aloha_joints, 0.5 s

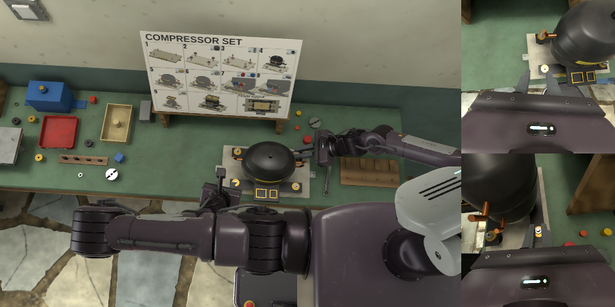R joints 50 24 -99 72 -21 10 -141, 431 71 59, 3 74 -67, 100 -3 0, 12. L joints 21 90 -98 127 25 -29 -113, 291 305 130, 56 -10 -82, -17 -98 0, 32. Torso joints 940. Base. Camera -15 275 1339, 32 2 -95, 5 -100 0
[0.369, 1.563, -1.711, 2.217, 0.428, -0.503, -1.968, 0.29, 0.875, 0.419, -1.724, 1.265, -0.374, 0.175, -2.452, 0.11, 0.940, 0.000, 0.000, 0.000]

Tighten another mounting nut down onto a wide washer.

[0.370, 1.562, -1.710, 2.216, 0.426, -0.504, -1.966, 0.29, 0.747, 0.484, -1.654, 1.409, -0.197, -0.089, -2.344, 0.00, 0.941, 0.000, 0.000, 0.000]
